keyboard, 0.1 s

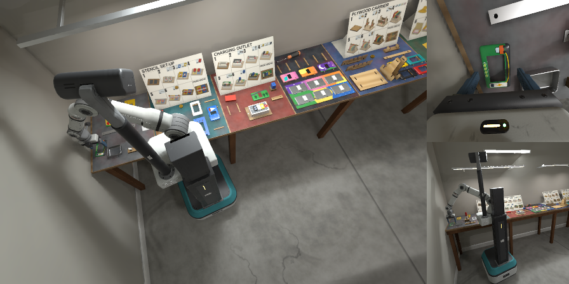R -883 1197 581, 0 100 0, 99 0 13, 86. Base. Camera 1226, -8 90 43, 100 9 0

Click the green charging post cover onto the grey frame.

> a1 f6 w1
